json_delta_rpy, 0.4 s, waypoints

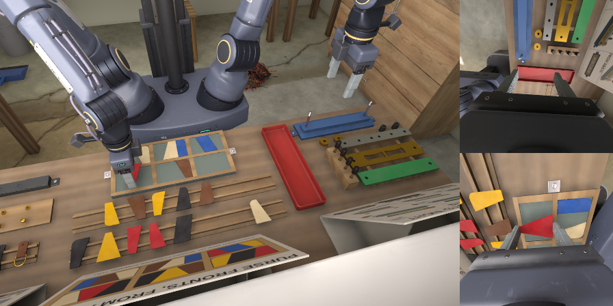R 343 -175 34, 0 0 -100, -100 0 0, 68. L 339 391 232, 0 0 -100, 100 0 0, 75. Camera 847 -46 674, -61 18 -77, 26 97 2

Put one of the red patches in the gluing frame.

{"right": {"position": {"x": -2.4, "y": 1.2, "z": -14.8}, "rotation": {"roll": 0.2, "pitch": 0.1, "yaw": 0.0}, "grip": 0.59}, "left": {"position": {"x": -0.1, "y": 0.0, "z": 0.0}}}
